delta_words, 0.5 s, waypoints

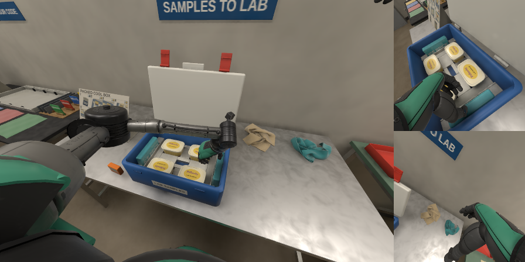R 383 -34 349, 0 100 0, 34 0 94, 96, tips 15 -12 123, 21 106 124, 4 106 125, -13 107 122, -28 104 102. L 72 466 366, 36 93 13, 87 -28 -40, 35, tips 14 -22 124, 21 -72 125, 4 -72 125, -13 -73 121, -27 -75 109. Base. Head 20 40. Camera 1450, 0 65 76, 100 1 0

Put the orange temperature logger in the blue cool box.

R right 0 L left 5 up 31 near 1 tipaway 0 open 1t501500500i500500500m500500500r500501500l500499500 B500500500
